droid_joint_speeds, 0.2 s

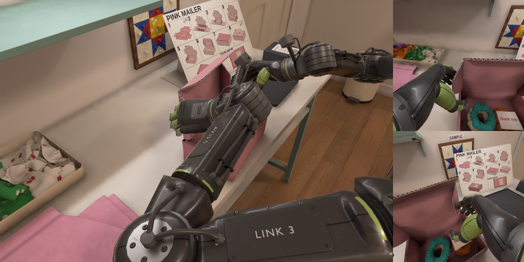R joints 52 41 -59 130 19 -85 118, 496 -85 164, 40 56 -72, 84 -55 4, 58, tips 15 12 124, 24 87 125, 4 82 125, -13 83 121, -28 85 109. L joints 72 46 -76 128 31 -83 122, 497 102 165, 33 -48 -81, -85 -52 -4, 58, tips 15 -11 124, 21 -86 124, 4 -82 125, -12 -82 122, -28 -85 110. Torso joints 341. Base. Camera 135 528 596, 50 -58 -64, -76 -65 0

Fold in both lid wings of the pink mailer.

[-0.03, 0.15, 0.07, 0.00, 0.10, 0.16, -0.08, 0.42, 0.000, 0.000, 0.000, -0.003, -0.007, 0.002, 0.000, 0.000, 0.000, 0.000, 0.000, 0.000, 0.000, 0.000, 0.000, -0.04, -0.02, 0.01, 0.02, -0.09, -0.06, 0.12, 0.41, 0.000, 0.000, 0.000, -0.002, 0.006, 0.003, 0.000, 0.000, 0.000, 0.000, 0.000, 0.000, 0.000, 0.000, 0.000, 0.000, 0.000, 0.000, 0.00]
